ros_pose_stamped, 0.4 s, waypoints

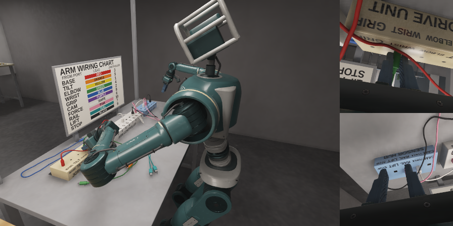R 445 -581 194, 35 0 -94, 0 100 0, 30. L 585 144 69, 77 1 -64, -1 100 0, 12. Base. Camera -64 753 598, 30 -87 -39, -94 -33 3
right_pose: {position: {x: 0.4454, y: -0.5810, z: 0.1935}, orientation: {x: 0.001, y: 0.984, z: 0.001, w: 0.176}}
right_gripper: {position: 0.0299}
left_pose: {position: {x: 0.5846, y: 0.1435, z: 0.0693}, orientation: {x: -0.005, y: 0.904, z: 0.004, w: 0.427}}
left_gripper: {position: 0.0122}
base: {forward: 0.0000, left: 0.0000, turn_left: 0.000}

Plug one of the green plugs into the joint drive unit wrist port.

right_pose: {position: {x: 0.4460, y: -0.5809, z: 0.1932}, orientation: {x: 0.000, y: 0.985, z: 0.000, w: 0.175}}
left_pose: {position: {x: 0.5846, y: 0.1435, z: 0.0692}, orientation: {x: -0.005, y: 0.904, z: 0.003, w: 0.428}}
left_gripper: {position: 0.0004}
base: {forward: 0.0000, left: -0.0001, turn_left: 0.000}
